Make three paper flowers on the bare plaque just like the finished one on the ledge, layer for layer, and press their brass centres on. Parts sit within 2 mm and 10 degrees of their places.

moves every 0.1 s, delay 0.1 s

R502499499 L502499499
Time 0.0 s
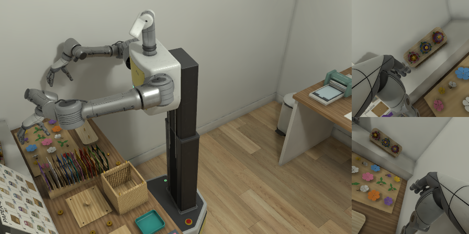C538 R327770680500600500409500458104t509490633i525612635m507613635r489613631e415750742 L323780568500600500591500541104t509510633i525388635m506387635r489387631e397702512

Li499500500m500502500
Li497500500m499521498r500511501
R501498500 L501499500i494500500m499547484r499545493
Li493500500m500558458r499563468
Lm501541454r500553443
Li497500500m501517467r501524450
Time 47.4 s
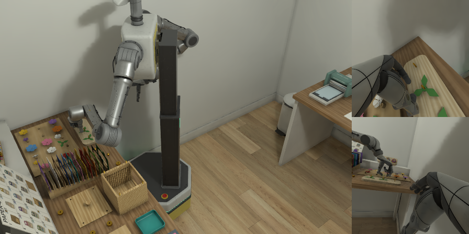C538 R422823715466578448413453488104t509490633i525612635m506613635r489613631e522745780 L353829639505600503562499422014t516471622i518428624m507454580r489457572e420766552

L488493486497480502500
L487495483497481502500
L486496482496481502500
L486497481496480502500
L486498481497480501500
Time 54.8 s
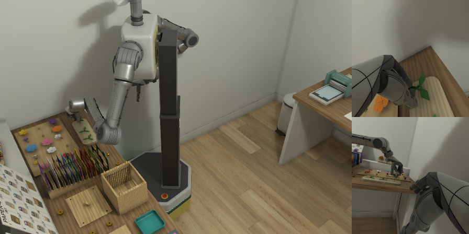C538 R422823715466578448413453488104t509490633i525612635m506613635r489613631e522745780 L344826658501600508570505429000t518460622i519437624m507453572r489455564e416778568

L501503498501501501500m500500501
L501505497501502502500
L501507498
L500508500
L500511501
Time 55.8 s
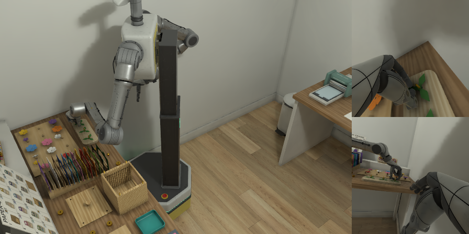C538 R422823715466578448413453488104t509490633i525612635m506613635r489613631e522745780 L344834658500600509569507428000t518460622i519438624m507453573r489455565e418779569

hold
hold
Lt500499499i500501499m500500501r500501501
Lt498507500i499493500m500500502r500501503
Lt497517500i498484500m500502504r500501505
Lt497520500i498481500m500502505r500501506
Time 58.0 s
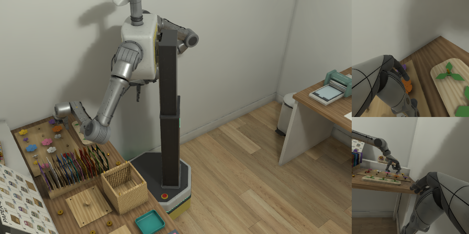C538 R422823715466578448413453488104t509490633i525612635m506613635r489613631e522745780 L329824640500600505564504423029t515481622i517418623m506453580r489457572e405765557

L465497455497503501500
L464497455497504500500
L467498458498504500500
L471499464498503501500
L480504475498502501500
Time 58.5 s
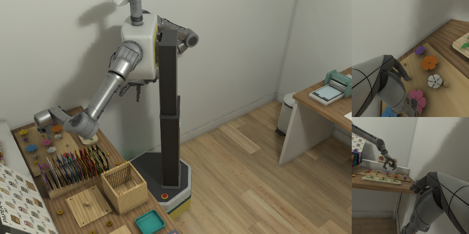C538 R422823715466578448413453488104t509490633i525612635m506613635r489613631e522745780 L311824617499600501558501419029t515481622i517418623m506453580r489457572e394748549

L490508487
L498508496
L501504499499500500500
hold
hold
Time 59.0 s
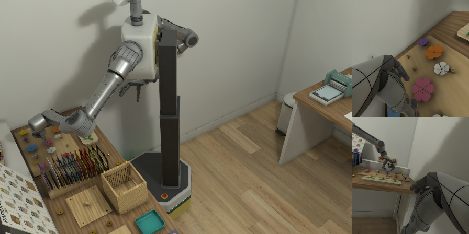C538 R422823715466578448413453488104t509490633i525612635m506613635r489613631e522745780 L307827612498600499557500418029t515481622i517418623m506453580r489457572e391746550

hold
hold
L501499501
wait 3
L502505501
L503511502
L502514502
L500512501
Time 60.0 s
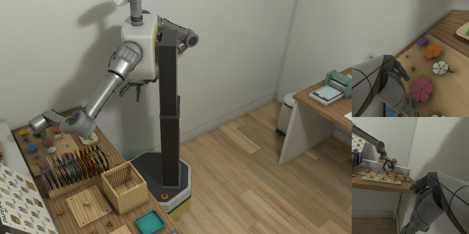C538 R422823715466578448413453488104t509490633i525612635m506613635r489613631e522745780 L307829612499600499557500418029t515481622i517418623m506453580r489457572e391747551

hold
L501502501
L501499500
hold
hold
hold
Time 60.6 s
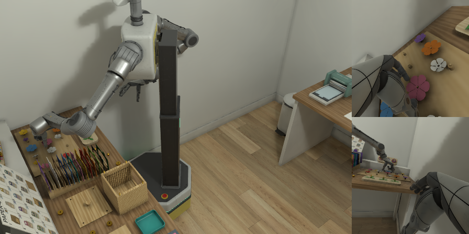C538 R422823715466578448413453488104t509490633i525612635m506613635r489613631e522745780 L307832612498600499557500418029t515481622i517418623m506453580r489457572e391749552

Lt500497500i500503500
Lt501493500i500507500
Lt502490500i501510500
Lt500498500i500502500m500500499r500500499
Li500501500m501500500r500500499
Lt500498500i500503500
L501497501t501496500m500500501
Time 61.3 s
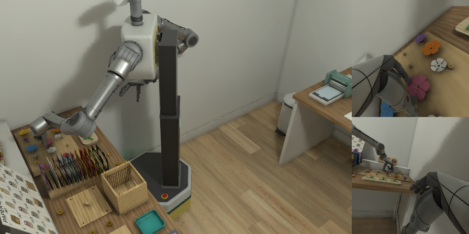C538 R422823715466578448413453488104t509490633i525612635m506613635r489613631e522745780 L307832612498600499557500418020t515475622i517424624m507453580r489457571e391749552

L500492500r500500501
L504486501500501500500t500498500i500503499
L511480503t500497499i501505498m500500497r500499498
L525478506500502500500r500500497
L541479506500503500500m500500496r500500497
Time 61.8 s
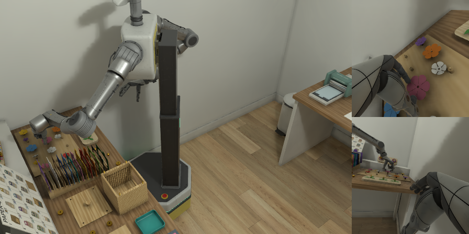C538 R422823715466578448413453488104t509490633i525612635m506613635r489613631e522745780 L308828613498600499557500418019t516474623i517426624m507453580r489456571e392747550

L554484508500503500500m500500497r500500497
L559490509500502501500
L561497511500502500500t500498500i500502500m500499498r500499498
L561502512501503500500t500498500
L561503514501503500500t500501501i500498501m500500505r500501505
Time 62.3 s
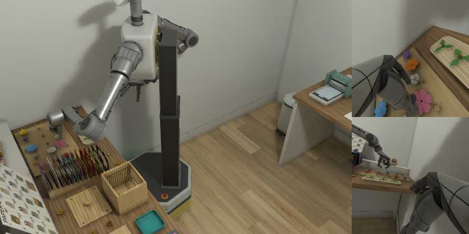C538 R422823715466578448413453488104t509490633i525612635m506613635r489613631e522745780 L334821617497600498553500415013t516471622i518430623m507453575r489456566e409745540

L561502515500503500500t500500501m500500503
L556503514
L547505510500502500500t500499500m500500502
L532509506500502500500
L516511503
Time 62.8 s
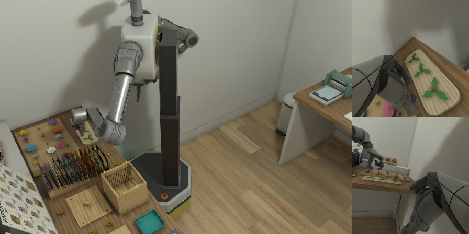C538 R422823715466578448413453488104t509490633i525612635m506613635r489613631e522745780 L362822623496600498550501413014t516471623i518428623m507453578r489457571e429749537

L504510501m500500501
L500505501
hold
hold
hold
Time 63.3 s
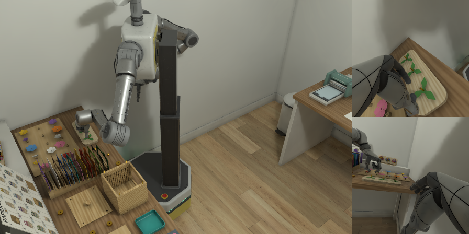C538 R422823715466578448413453488104t509490633i525612635m506613635r489613631e522745780 L366826624496600498549500413014t516470622i518428623m507453580r489457571e432751538

L494496502t499503500i499496500
L486492504500499500500t499507500i499493500
L474492509500498499500t498510500i498490500
L464495514500498499500i499493500
L454497519500498499500
L449498521500497500500
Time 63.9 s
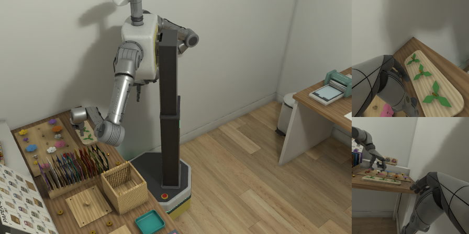C538 R422823715466578448413453488104t509490633i525612635m506613635r489613631e522745780 L356824627497600498550500414027t515479622i516419624m507453580r489457571e423753541

L447497521
L448497519500498500500
L448497518501498500500
L449498517501497500500
L455499515500497501500
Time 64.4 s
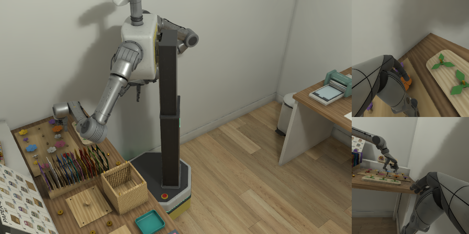C538 R422823715466578448413453488104t509490633i525612635m506613635r489613631e522745780 L330823637499600499554500416029t515481622i516418624m507453580r489457571e401758553

L464502513
L479506508500499501500
L492508503
L500507500
hold
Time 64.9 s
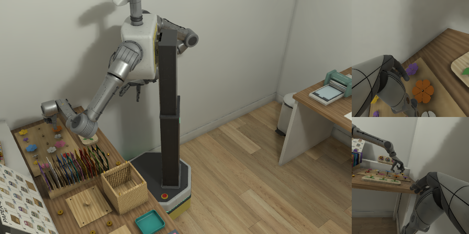C538 R422823715466578448413453488104t509490633i525612635m506613635r489613631e522745780 L314825643499600499556500417029t515481622i516418624m507453580r489457571e390759562

hold
hold
L500504499500499500500
L499508498
L499510498
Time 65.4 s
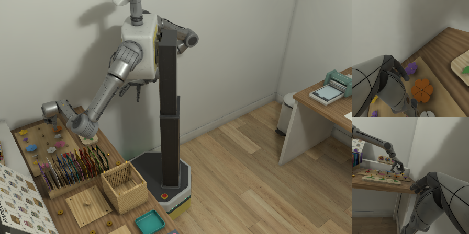C538 R422823715466578448413453488104t509490633i525612635m506613635r489613631e522745780 L314827642498600499556500417029t515481622i516418624m507453580r489457571e390760563

L500509499
L501509500
L501508500
L501505500
hold
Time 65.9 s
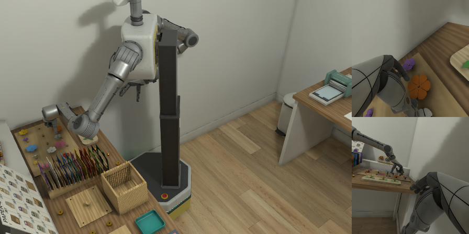C538 R422823715466578448413453488104t509490633i525612635m506613635r489613631e522745780 L313832642498600499557500418029t515481622i516418624m507453580r489457571e390762564

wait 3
Lt500497500i500502500
Lt501494500i501505500
Li501508500
Lt501496500i501505500
Lt501496500i501505500
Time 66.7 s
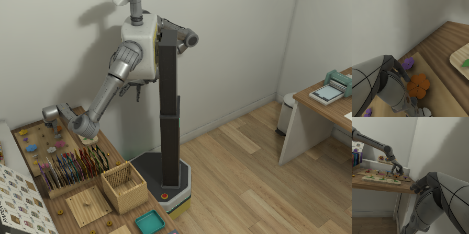C538 R422823715466578448413453488104t509490633i525612635m506613635r489613631e522745780 L313833642498600499557500418022t515476622i517423624m507453580r489457571e391762565

Lt501496500
L501498500t500499500i500501500
L501494501t500496499i500504499m500500498r500499498
L502489501m500500497r500500497
L506480503500501500500m500500496r500500497
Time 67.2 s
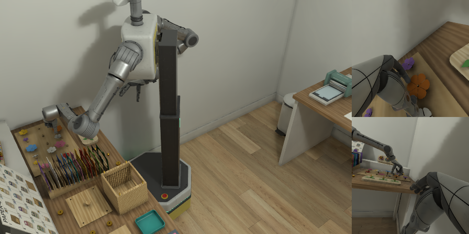C538 R422823715466578448413453488104t509490633i525612635m506613635r489613631e522745780 L313832642498600499557500418019t516474623i518425624m507453580r489457571e390762564

L513475506500503500500m500500497r500500497
L527475513500503501500
L541481520500503501500m500500498r500499498
L550490526500504500500
L551498527499504500500
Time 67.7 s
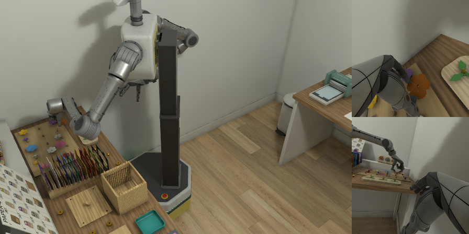C538 R422823715466578448413453488104t509490633i525612635m506613635r489613631e522745780 L323822647497600499554501416018t516474622i517426624m507453575r489456567e394761561

L546504525499504500500
L538507520500503500500
L523510512
L511513506500501500500
L503509502500501500500
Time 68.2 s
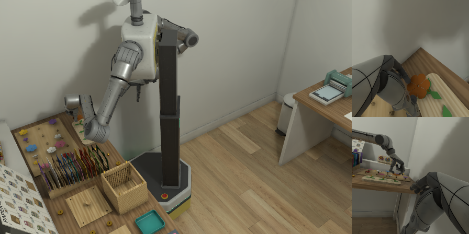C538 R422823715466578448413453488104t509490633i525612635m506613635r489613631e522745780 L343823658496600498549500413018t516474622i517426624m507453574r489456566e404769563

hold
hold
hold
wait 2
L500500499
hold
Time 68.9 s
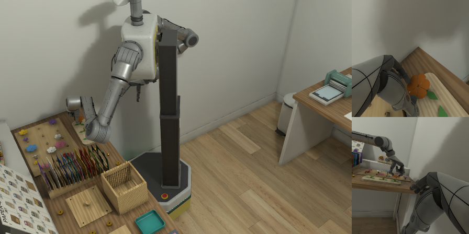C538 R422823715466578448413453488104t509490633i525612635m506613635r489613631e522745780 L344826658496600498548500412018t516474622i517426624m507453574r489456566e404770564

hold
hold
L501501500499502500500
L502503500499505500500
L502506499
L502508499
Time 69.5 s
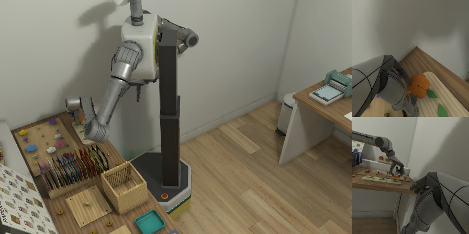C538 R422823715466578448413453488104t509490633i525612635m506613635r489613631e522745780 L344827658496600498545500411018t516474622i517426624m507453574r489456566e403769564

L501509499
L501509500
L501509500
L501507500
L501504500
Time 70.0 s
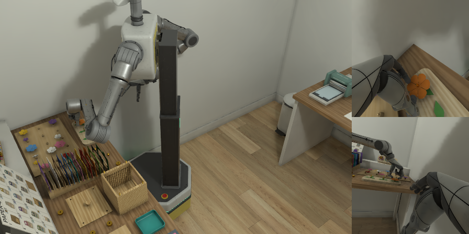C538 R422823715466578448413453488104t509490633i525612635m506613635r489613631e522745780 L344832658496600498544500410018t516474622i517426624m507453574r489456566e404770564

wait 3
Lt500497499
L501499500t500501499i500498499m500500502r500500502
Lt499506500i499494500m500500505r500501505
Lt499507500i499492500m500500506r500501505
Lt499507500i499493500
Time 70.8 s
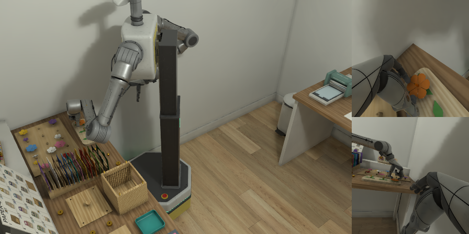C538 R422823715466578448413453488104t509490633i525612635m506613635r489613631e522745780 L345832658496600498544500410020t516475622i517424623m507453576r489456568e404771565

hold
Lt500501500i500499500
hold
L501496500
L500491500
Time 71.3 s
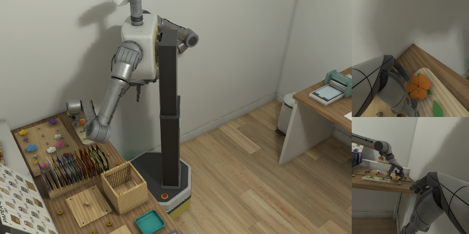C538 R422823715466578448413453488104t509490633i525612635m506613635r489613631e522745780 L345832658496600498544500410030t515481622i516417624m507453580r489457571e404771565

L498486494500498500500
L494484484500494499500
L489487469500490499500
L484493454501488500500
L480498446501488500500
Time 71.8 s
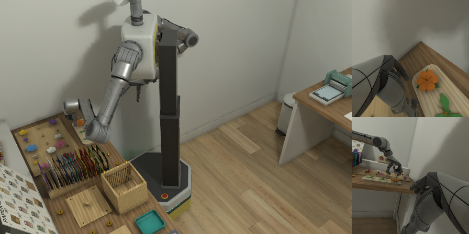C538 R422823715466578448413453488104t509490633i525612635m506613635r489613631e522745780 L341826649497600498553499415029t515481622i516418624m507453580r489457571e405768560

L478499444500487500500
L476498445500487500500
L476498445500487500500
L478499449500487500500
L482501456500488500500
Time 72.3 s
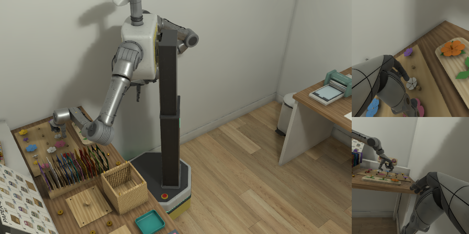C538 R422823715466578448413453488104t509490633i525612635m506613635r489613631e522745780 L329826621498600498571500429029t515481622i516418624m507453580r489457571e411759548

L487505468500490500500
L494509483500494500500
L499509494
L501505499
hold
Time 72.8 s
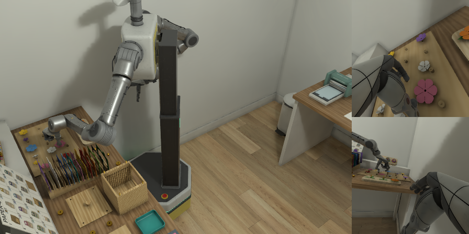C538 R422823715466578448413453488104t509490633i525612635m506613635r489613631e522745780 L325829609499600499579500438029t515481622i516418624m507453580r489457571e414757546

hold
hold
hold
L501499501
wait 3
L504503500
L506507500
L506510500
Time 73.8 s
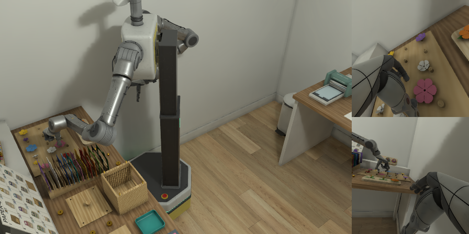C538 R422823715466578448413453488104t509490633i525612635m506613635r489613631e522745780 L325830609499600499579500438029t515481622i516418624m507453580r489457571e415757546

L503510500
L501510501
L501508501
L501504501
L501501500
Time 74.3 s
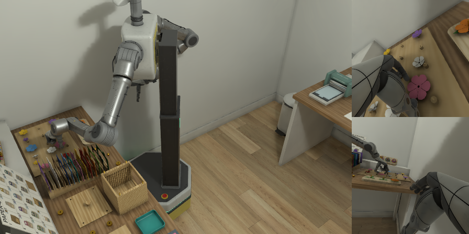C538 R422823715466578448413453488104t509490633i525612635m506613635r489613631e522745780 L327835610499600499578500438029t515481622i516418624m507453580r489457571e416760548

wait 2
Lt500497500i500503500
Lt501493500i501507500
Lt501490500i501509500
Lt501496500i501505500
Lt501497500i501504500
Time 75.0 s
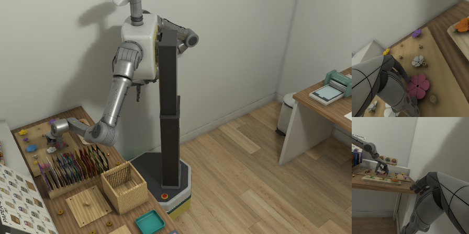C538 R422823715466578448413453488104t509490633i525612635m506613635r489613631e522745780 L327835610499600499579500438020t516475622i517424624m507453580r489457571e416760548

Lt500499499i500502499
Lt500497500i500504499m500500497r500500498
Lr500500497
L501497500t500497500m500500496r500500497
L501493500m500500497r500500497
